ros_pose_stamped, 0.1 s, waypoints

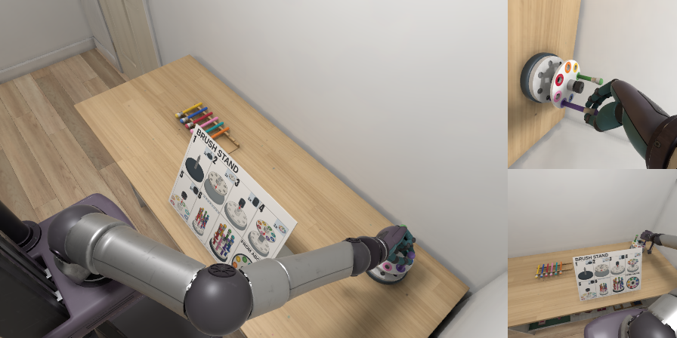R 663 -426 983, 46 -67 -58, 81 59 -4, 11, tips 15 33 124, 24 58 125, 6 60 125, -10 43 56, -22 42 51. Base. Camera 114 -480 1836, 39 48 -79, 78 -63 0
pose: {position: {x: 0.6632, y: -0.4265, z: 0.9829}, orientation: {x: 0.394, y: 0.797, z: -0.222, w: 0.400}}
gripper: {position: 0.0107}
thumb: {thumb_x: 0.0152, thumb_y: 0.0333, thumb_z: 0.1242}
index: {index_x: 0.0237, index_y: 0.0582, index_z: 0.1252}
middle: {middle_x: 0.0061, middle_y: 0.0598, middle_z: 0.1250}
ring: {ring_x: -0.0098, ring_y: 0.0427, ring_z: 0.0556}
little: {little_x: -0.0218, little_y: 0.0420, little_z: 0.0509}
base: {forward: 0.0000, left: 0.0000, turn_left: 0.000}

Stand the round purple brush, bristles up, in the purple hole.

pose: {position: {x: 0.6635, y: -0.4255, z: 0.9727}, orientation: {x: 0.395, y: 0.796, z: -0.221, w: 0.402}}
gripper: {position: 0.0000}
thumb: {thumb_x: 0.0162, thumb_y: 0.0446, thumb_z: 0.1212}
index: {index_x: 0.0228, index_y: 0.0530, index_z: 0.1234}
middle: {middle_x: 0.0056, middle_y: 0.0539, middle_z: 0.1222}
ring: {ring_x: -0.0099, ring_y: 0.0427, ring_z: 0.0555}
little: {little_x: -0.0214, little_y: 0.0420, little_z: 0.0510}
base: {forward: 0.0001, left: -0.0003, turn_left: 0.000}
